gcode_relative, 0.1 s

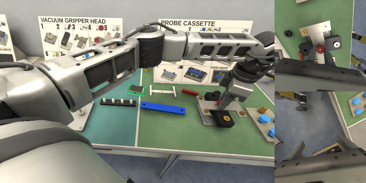R 351 -370 206, 0 1 -100, 97 24 0, 110. L 510 -39 87, 0 0 -100, -99 -10 0, 26. Base. Head 36 46. Camera 105 47 429, 56 41 -72, 59 -80 0

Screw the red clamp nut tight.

T2 G91 G1 X0.0 Y0.0 Z0.0 A0.0 B0.0 C-11.8 S0.0
